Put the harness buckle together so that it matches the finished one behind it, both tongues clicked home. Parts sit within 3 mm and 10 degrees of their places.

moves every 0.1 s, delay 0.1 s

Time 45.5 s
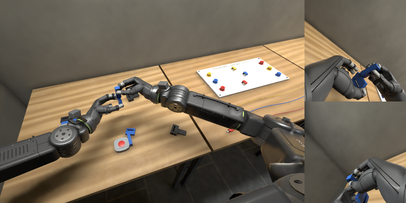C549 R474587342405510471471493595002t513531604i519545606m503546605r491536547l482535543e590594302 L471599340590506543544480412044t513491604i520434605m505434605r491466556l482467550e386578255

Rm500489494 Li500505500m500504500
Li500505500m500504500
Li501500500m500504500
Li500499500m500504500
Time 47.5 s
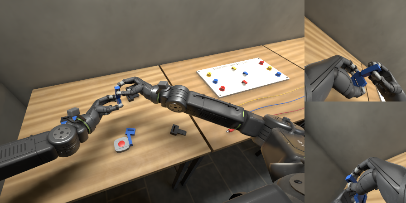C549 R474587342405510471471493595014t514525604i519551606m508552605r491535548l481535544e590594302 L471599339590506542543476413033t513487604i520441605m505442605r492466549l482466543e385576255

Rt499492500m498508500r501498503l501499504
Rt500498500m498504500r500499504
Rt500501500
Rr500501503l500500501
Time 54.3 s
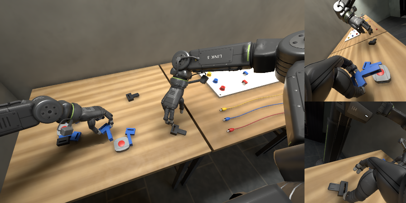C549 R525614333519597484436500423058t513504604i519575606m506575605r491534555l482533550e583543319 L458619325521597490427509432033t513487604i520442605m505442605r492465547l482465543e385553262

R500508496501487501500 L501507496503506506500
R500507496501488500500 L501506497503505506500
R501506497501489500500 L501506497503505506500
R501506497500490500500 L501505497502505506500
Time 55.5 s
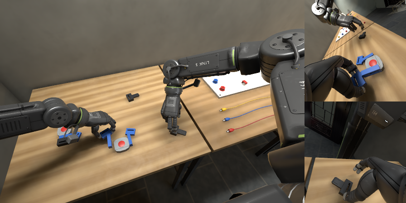C549 R525621331521597491463500407058t513504604i519575606m506575605r491534555l482533550e576545322 L458625323504600496417501444033t513487604i520442605m505442605r492465547l482465543e388552266

hold
hold
R500501499 L500500499
R500503499 L500501499
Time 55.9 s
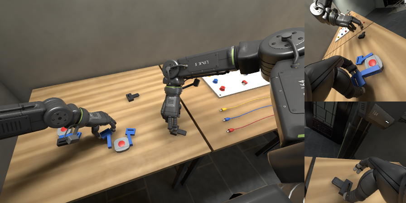C549 R525621331521597492464500407058t513504604i519575606m506575605r491534555l482533550e576544322 L458625323504600496417501444033t512487604i520442605m505442605r492464547l482465543e388551266

R500505499 L500503499500499500500
R500507499 L500505499
R499509499 L500506499
R499511498 L500507499500499500500
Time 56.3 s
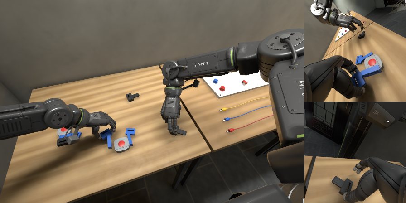C549 R525622331521597492464500407058t513504604i519575606m506575605r491534555l482533550e575545322 L458626323504600496417501444033t512487604i520442605m505442605r492464547l482465543e388552266

R499512499 L500508498
R500512499 L500508498500498500500
R500512499 L500509498
R500512499 L501509499
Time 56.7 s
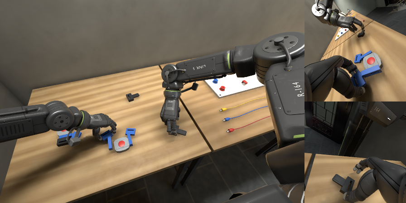C549 R525626331521597492464500407058t513504604i519575606m506575605r491534555l482533550e574547323 L458629323504600496418501443033t512487604i520442605m505442605r492464547l482465543e388553266

R500511499 L501508499
R500511499 L501508500500499500500
R500510499 L501507500
R500509499 L502506500
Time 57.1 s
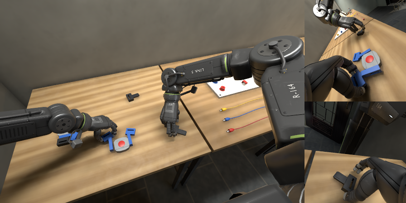C549 R525630331521597491464500407058t513504604i519575606m506575605r491534555l482533550e573549323 L458632323504600496419501442033t512487604i520442605m505442605r492464547l482465543e389554267

R500507499 L502505499
R500506499 L502504499
R500504499
hold
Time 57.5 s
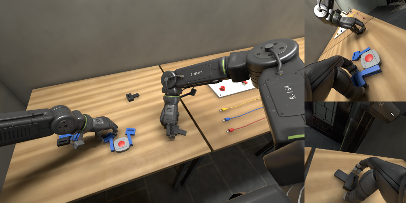C549 R525632331521597492464500407058t513504604i519575606m506575605r491534555l482533550e573551323 L459634323504600496419501441033t512487604i520442605m505442605r492464547l482465543e389556267

L501500499
Lt503477495
hold
hold
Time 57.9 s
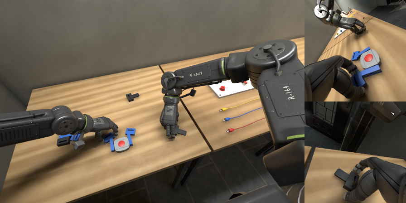C549 R525633331521597492464500407058t513504604i519575606m506575605r491534555l482533550e572551324 L459634324504600496419501441033t512487604i520442605m505443605r492464547l482465543e390556268

R500500499 Lt501488498i499505499m500506498
Lt499500500i500501500m500500501
R500501499 Lt499501500i500499500m500499500
Lt499501500i500498500m500498500
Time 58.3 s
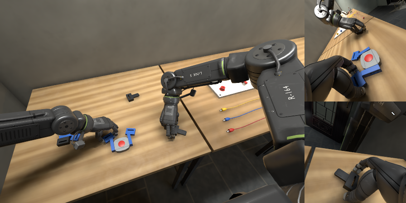C549 R525633331521597492464500407058t513504604i519575606m506575605r491534555l482533550e572551324 L459634324504600496419501441034t513489604i520441605m506443605r492464547l482465543e390556268

Lt500501500i500497500m500497500
Lt500502500i500497500m500496500
Lt500506500i500490500m500487500r500500501l500501503
Lt500507500i500488500m500482500r500502505
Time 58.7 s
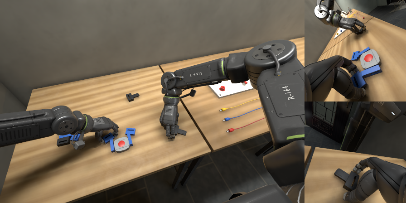C549 R525633331521597492464500407058t513504604i519575606m506575605r491534555l482533550e572551324 L459634324504600496419501441039t512491604i520438605m505440605r492464547l482465543e390556268

Lt500503500m500482500r500501504l501502503
Rm499500500 Lm500487500l501501504
Lr500500502
Lt500499500m499498500
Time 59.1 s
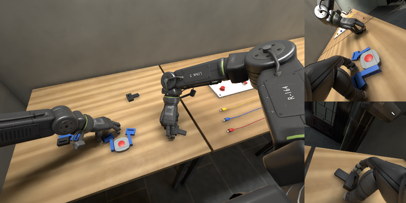C549 R525633331521597492464500407058t513504604i519575606m506575605r491534555l482533550e572551324 L459634324504600496419501441060t512496605i520427605m506421605r492465551l482467547e390556268

Rt500503500i500499499m500497500 Lm499501500r500500502l500500502
Rt500506500i500497500m500495500 Lm500503500r500500502
Ri500495500 Lm500504500
Rt500505500i501495500m500495500 Lm500505500
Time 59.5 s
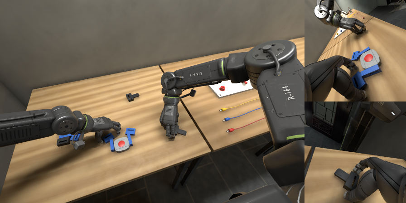C549 R525633331521597492464500407052t513508604i519573605m505572605r491534555l482533550e572551324 L459634324504600496419501441059t512495604i520427605m505420605r492466554l482467550e390556268

Rt500505500i500495500m500495500 Lt500497500i500501500m500501500r500501501
Ri500495500m500495500 Lt501488499i499505500m500505500r500500499l500500499
Rt500504500i500495500m500495500 Lt501500500i499500500m500504501r500500501l501500500
Rt500504500i500495500m500495500 Lt500504500i500498500m500504501l500500501
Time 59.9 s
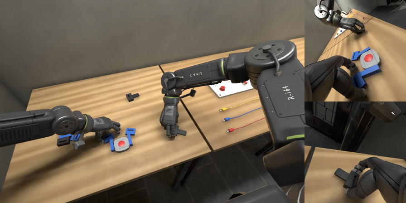C549 R525633331521597492464500407041t513513604i520566605m505567605r491534555l482533550e572551324 L459634324504600496419501441049t513489604i520429605m505424605r492466554l482467550e390556268

Rt500499500i500498500 Lm500503501l500500501
Rt500505500i500497500m500498500
Rt501520496i499491498m499493498r500500498l501501499
Rt503533490i499485497m499487496l501500498 Lm501502500
Rt504535488i498483496m499484495r500500497l501500498
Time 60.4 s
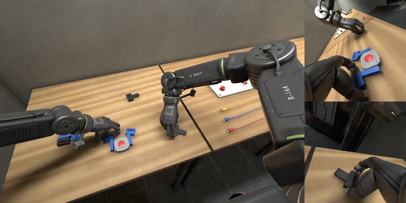C549 R525634331521597492464500407037t512515604i520564605m505565605r491534554l482533549e572551324 L459634324504600496419501441056t513495604i520426605m505426606r492466556l482467551e390556268

Rt504535487i498480495m500482494l500500498
Rr500500498l500500498 Lm500502500
Rr500500498l500500498
Rr500500498
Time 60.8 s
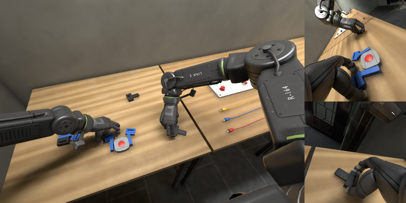C549 R525634331521597492464500407036t513516604i520564605m506565605r492533551l482533546e572551324 L459634324504600496419501441056t513495604i520426605m506427605r492466556l482467551e390556268

Rr500500498l500501498
hold
Rr500501498l500501498 L500499499
R500499499 L500495499
R500498499 L500490499
R501497499 L500483499m500499500
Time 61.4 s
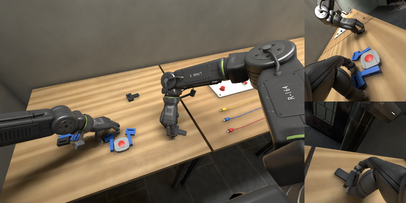C549 R525633331521597492464500407036t513516604i520564605m506565605r492534548l482534544e572551324 L459633324504600496419501441055t513495604i520426605m506428605r492466556l482467551e390556268

R501496499r500501499l500501499 L500479499e497488498
R501496499 L500475500500499500500
R500496499 L501475501500498499500
R500496499 L502477505500495499500
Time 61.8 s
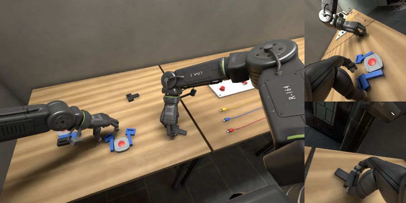C549 R525633331521597492464500407036t513516604i520564605m506565605r492535548l482535543e573551323 L459627324504600496419501441056t513495604i520426605m506427605r492466556l482467551e389553267

R500495499 L503480509499493499500
R500495499r500501499 L504485515499489499500
R500494499 L505490519498486498500
R500493499 L506493522498484498500e512493514
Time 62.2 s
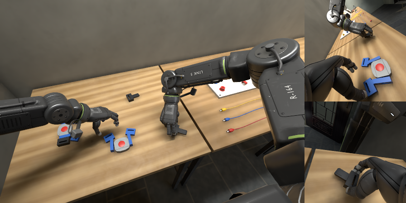C549 R525632331521597492464500407036t513516604i520564605m506565605r492536547l482535543e573550323 L460622327506600495425501434056t513495604i520426605m506427605r492466556l482467551e389549267

R500492499 L506495524499482497500
R500492499 L505495526499481497500
R500493499 L505495526499480497500
R500493499 L506494528498480497500
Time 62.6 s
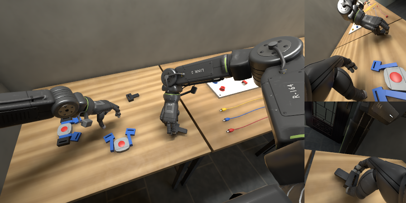C549 R525629331521597492464500407036t513516604i520564605m506565605r492536547l482535543e573549323 L461620335510599495439502421056t513495604i520426605m506427605r492466556l482467551e392547271

R500493499 L506494529498479498500
R500492499 L507494529498479498500e518499517
R500492499 L507494529499478498500
R501492499 L507495529499478497500
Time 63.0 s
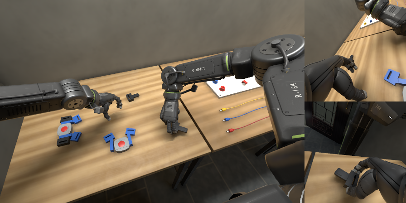C549 R525627331521597492464500407036t513516604i520564605m506565605r492536547l482535543e574548323 L463618344513599494458500409056t513495604i520426605m506427605r492466556l482467551e397547276

R501492499 L507496529499478497500
R500492499 L507499529500479496500
R500492498 L508500528500479496500
R500493498 L508502527501479496500
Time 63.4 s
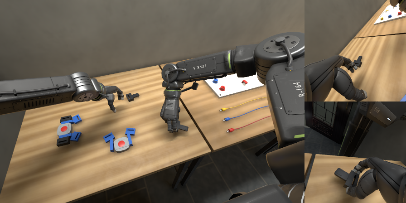C549 R525624331521597492464500407036t513516604i520564605m506565605r492536547l482535543e575547322 L466617354518598496480500402056t513495604i520426605m506427605r492466556l482467551e403548281

R500493498 L508503525501479496500e522508515
R500493499e499495500 L508504524501480496500
R500492499 L507504523501481496500
R500492499 L507504522501482496500
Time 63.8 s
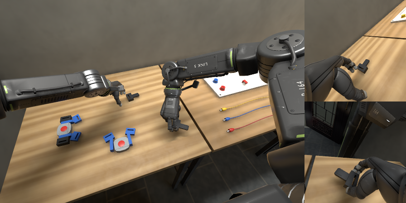C549 R525622331521597492464500407036t513516604i520564605m506565605r492536547l482535543e575545322 L468618362523597501503500400056t513495604i520426605m506427605r492466556l482467551e409550285

R500493499 L507504521501482497500
R500494499 L506505520501483497500
R500494499 L507504519501484497500
R499494499 L506503517501485497500
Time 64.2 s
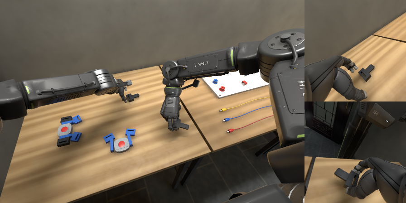C549 R525621331521597492464500407036t513516604i520564605m506565605r492536547l482535543e575545322 L471620370526596506522500402056t513495604i520426605m506427605r492466556l482467551e416554289

R499494499 L505503515501486497500
L504502513501488498500
R499496499e497496500 L504502512501490498500
R500497499 L504501510501491499500
